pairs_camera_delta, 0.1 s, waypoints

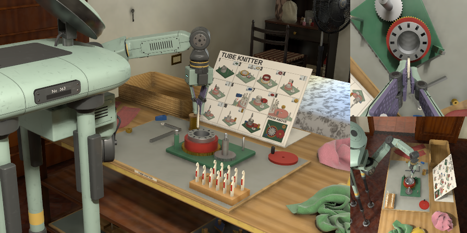R 78 -27 1832, -2 94 35, -96 9 -28, 4. Base. Camera 763, 1 -94 -34

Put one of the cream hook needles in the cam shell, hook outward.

position x=+0 y=+6 z=+2 rotation rx=-0.2 ry=+0.7 rz=+0.1 grip=-4 | base forward=+1 left=+0 turn_left=+0.0
